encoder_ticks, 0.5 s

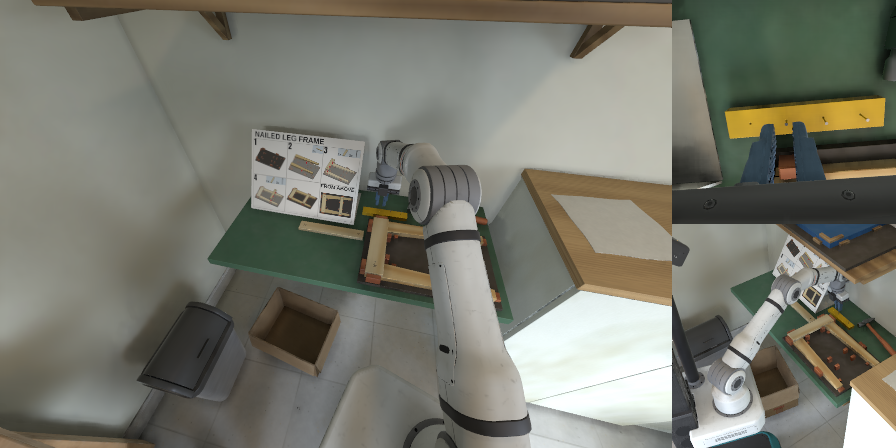R joints -32 57 59 -2 59 16, 681 377 887, 10 3 -99, 28 -96 0, 15. Torso joints 477. Base. Head 29 47. Camera -7 189 1508, 60 33 -73, 49 -87 0
1687,2693,2720,2026,2715,2235,15,477,0,0,2048,2378,2583

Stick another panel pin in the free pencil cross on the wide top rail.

1689,2707,2708,2026,2713,2233,15,477,0,0,2048,2380,2583
